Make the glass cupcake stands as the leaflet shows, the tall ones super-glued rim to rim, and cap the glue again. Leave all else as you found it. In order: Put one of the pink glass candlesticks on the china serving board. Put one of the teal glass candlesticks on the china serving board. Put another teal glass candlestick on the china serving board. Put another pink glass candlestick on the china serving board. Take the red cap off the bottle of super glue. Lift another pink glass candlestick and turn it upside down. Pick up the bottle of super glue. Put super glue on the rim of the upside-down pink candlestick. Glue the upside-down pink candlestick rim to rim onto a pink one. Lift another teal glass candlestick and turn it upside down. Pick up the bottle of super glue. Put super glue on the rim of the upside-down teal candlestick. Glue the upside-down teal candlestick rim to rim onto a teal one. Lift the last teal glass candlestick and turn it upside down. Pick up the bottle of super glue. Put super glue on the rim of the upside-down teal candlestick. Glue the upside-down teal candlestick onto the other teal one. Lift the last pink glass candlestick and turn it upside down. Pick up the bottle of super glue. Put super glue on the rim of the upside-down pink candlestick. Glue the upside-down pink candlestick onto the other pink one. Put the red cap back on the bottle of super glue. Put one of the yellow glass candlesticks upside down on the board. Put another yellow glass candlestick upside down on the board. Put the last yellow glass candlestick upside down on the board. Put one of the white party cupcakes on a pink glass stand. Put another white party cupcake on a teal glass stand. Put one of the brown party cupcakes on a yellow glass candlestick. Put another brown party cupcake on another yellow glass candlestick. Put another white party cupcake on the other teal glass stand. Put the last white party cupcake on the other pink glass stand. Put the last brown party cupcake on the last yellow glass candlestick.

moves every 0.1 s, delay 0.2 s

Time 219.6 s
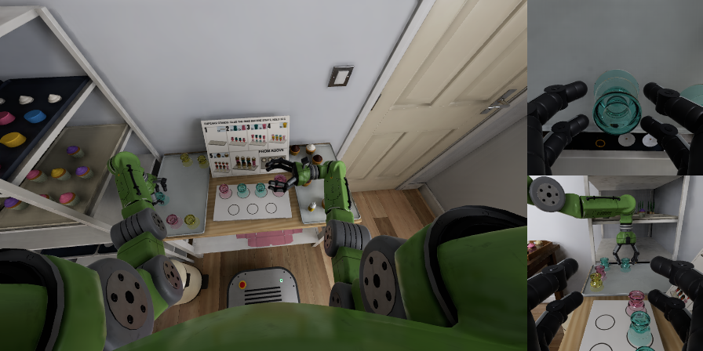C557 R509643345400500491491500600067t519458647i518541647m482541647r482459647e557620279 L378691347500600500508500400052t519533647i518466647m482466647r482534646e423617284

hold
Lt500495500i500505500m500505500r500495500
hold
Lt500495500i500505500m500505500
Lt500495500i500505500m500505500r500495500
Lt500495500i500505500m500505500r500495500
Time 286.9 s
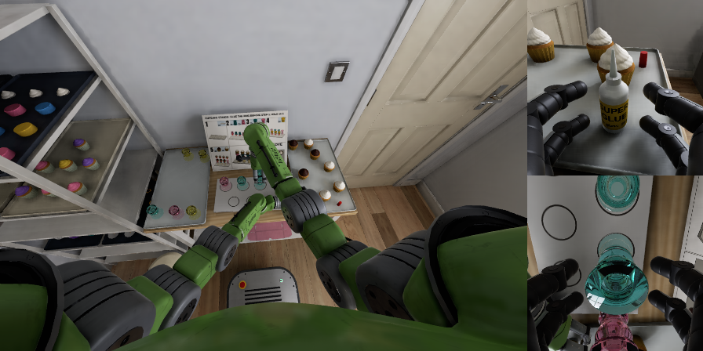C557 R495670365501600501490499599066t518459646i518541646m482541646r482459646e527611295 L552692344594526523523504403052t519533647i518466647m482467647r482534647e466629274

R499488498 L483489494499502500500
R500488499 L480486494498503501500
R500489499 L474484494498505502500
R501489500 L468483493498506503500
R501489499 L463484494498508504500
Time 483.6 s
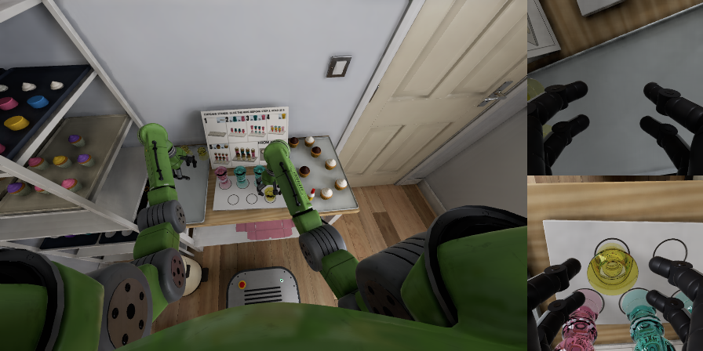C557 R507675343495600499401495490062t519461646i518539646m482539646r482461647e537625272 L409674368509599510471512405052t519534646i518466647m482466646r482534646e429621289

R501474497498502501500
R501476499496503503500
R501479501494505505500
R501483504491507507500
R501485504489509508500
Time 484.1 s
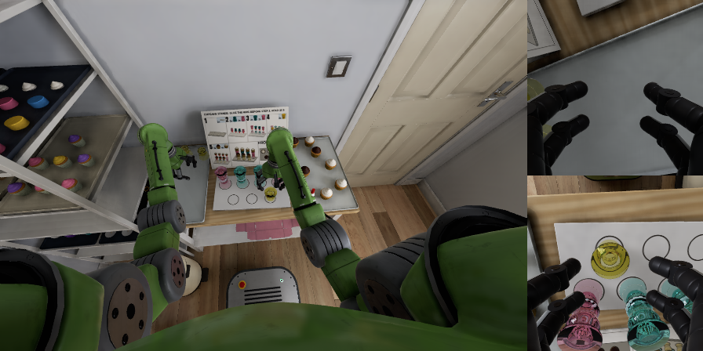C557 R507662343491599495401490495062t519461646i518539646m482539646r482461647e537617275 L409674368509599510471512405052t519534646i518466647m482466646r482534646e429621289

R501486505488511509500
R501487505488511510500
R501487505488511510500
R501487504487511510500
R501487504487511510500
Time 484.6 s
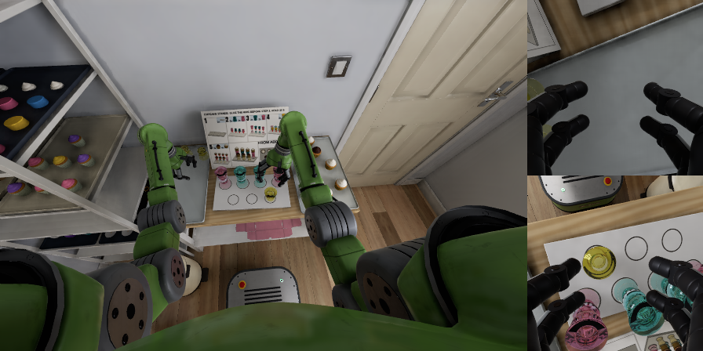C557 R506654345470592476405474519062t519461646i518539646m482539646r482461647e539606284 L409674368509599510471512405052t519534646i518466647m482466646r482534646e429621289

R501488504488511510500
R501489504488511510500e508493515
R501489504488511510500
R501489504488511510500e509497514
R501490503488511510500e509502512 Le500499502
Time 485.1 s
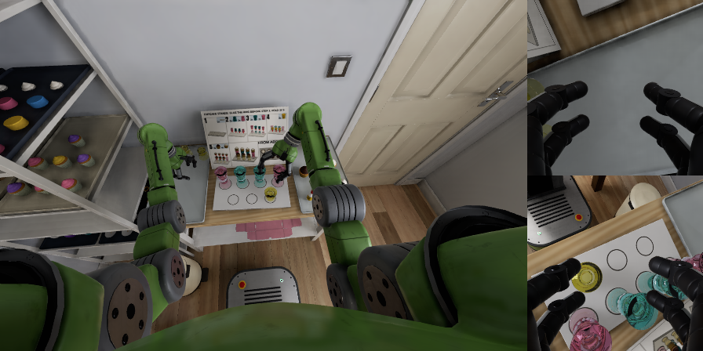C557 R505648347450579465416466542062t519461646i518539646m482539646r482461647e542599292 L409674368509599510471512405052t519534646i518466647m482466646r482534646e429622289

R502493502488511510500e509506510 Le500498502
R502495502488511510500e509508509 Le500497502
R502497502488511510500e509511507 Le500497502
R502498501488511511500
R501498501488511511500
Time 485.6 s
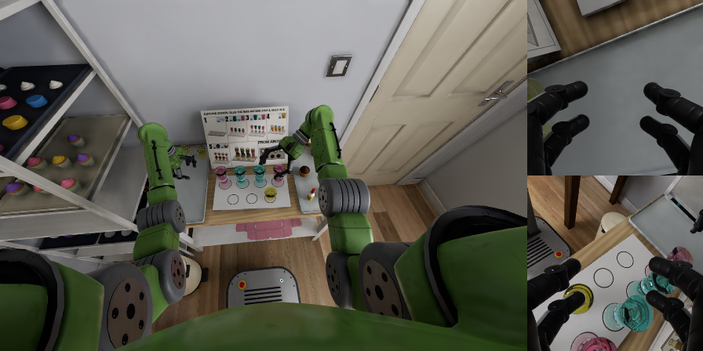C558 R507643348430560462434465566062t519461646i518539646m482539646r482461647e548601296 L411673368509599510470512405052t519534646i518466647m482466646r482534646e430620289

R501498501488511510500
R501499501488511510500
R501499501487511510500
R501499501487511510500
R501499501488511510500
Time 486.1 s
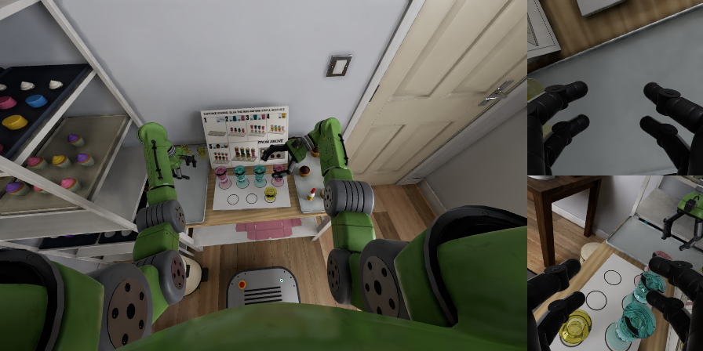C558 R506642350413537467455472585062t519461646i518539646m482539646r482461647e552604296 L411673368509599510470512405052t519534646i518466647m482466646r482534646e430620289

R501499500488511510500
R500498500488511510500
R500499500488511510500
R500499500488511510500
R500498500489510509500
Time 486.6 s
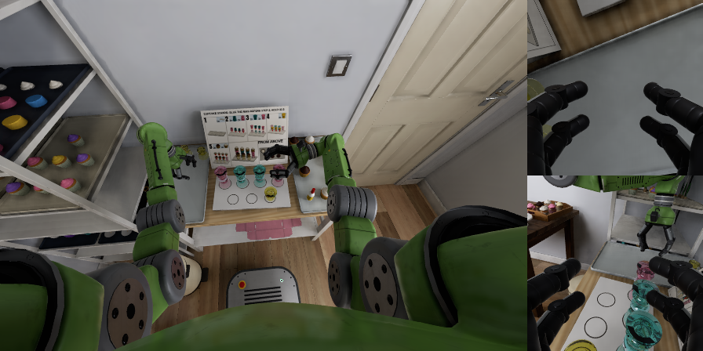C558 R506640351403514480478486596062t519461646i518539646m482539646r482461647e555608292 L411673368509599510470512405052t519534646i518466647m482466646r482534646e430620289

R500499500491508507500
R500499500494506506500
R500499500496504504500
hold
hold
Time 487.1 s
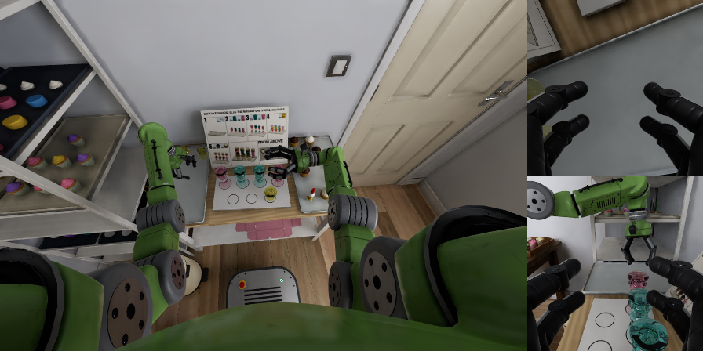C558 R506640352400500492492499600062t519461646i518539646m482539646r482461647e555611288 L411673368509599510470512405052t519534646i518466647m482466646r482534646e430620289

hold
B503500500
B512500500
B524500500
B534500500
B542500500
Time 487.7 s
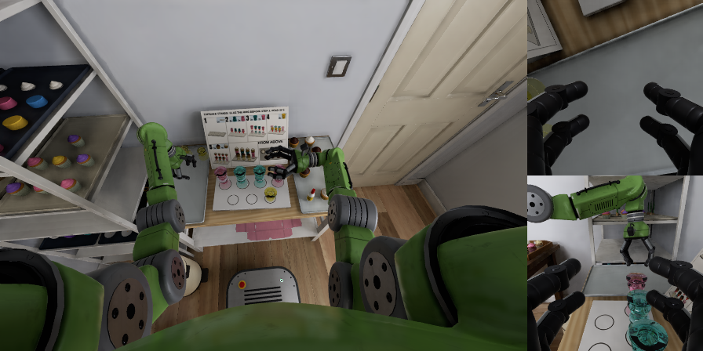C558 R506639354400500492492499600062t519461646i518539646m482539646r482461647e554611293 L410672370509599511470513406052t519534646i518466647m482466646r482534646e430620294

B545500500
B543500500
B536500500
B526500500
B514500500
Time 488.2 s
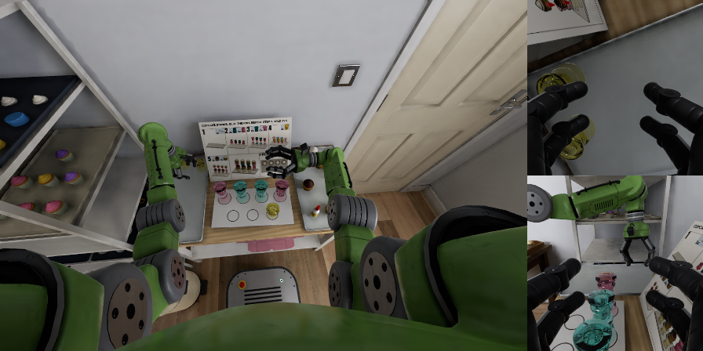C557 R510641358400500490490500600062t519461646i518539646m482539646r482461647e561611295 L415674372509599510471512405052t519534646i518466647m482466646r482534646e436620294

hold
hold
hold
hold
hold
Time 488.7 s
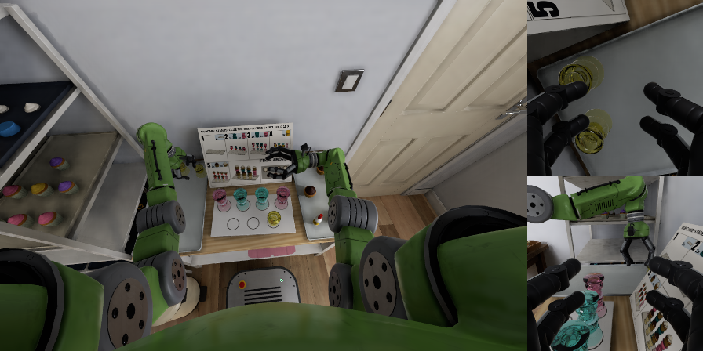C557 R506636353400500492492499600062t519461646i518539646m482539646r482461647e555607289 L411669369509599510470513406052t519534646i518466647m482466646r482534646e431617290

hold
hold
hold
hold
L501499501
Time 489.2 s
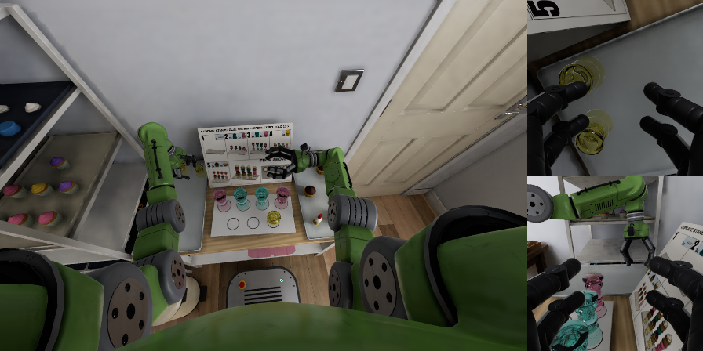C557 R505638352400500490490499600062t519461646i518539646m482539646r482461647e555609288 L410671367509599510471512405052t519534646i518466647m482466646r482534646e431618288

L502501505
L504503508
L505504511
L507504514
L507505515
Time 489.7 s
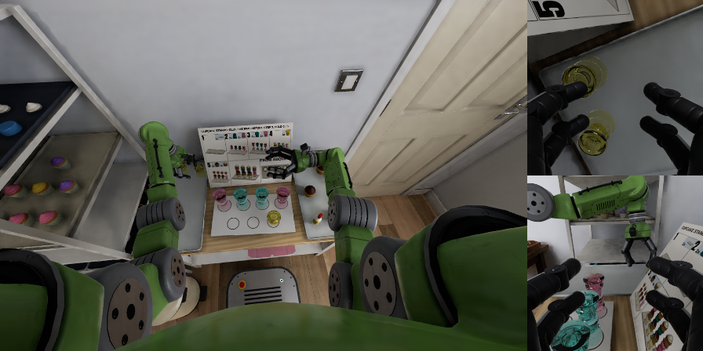C557 R505638353400500490490499600062t519461646i518539646m482539646r482461647e555609289 L411672370509599510471512405052t519534646i518466647m482466646r482534646e430617291

L507506515
L507506514
L506506511
L505505509
L504503505
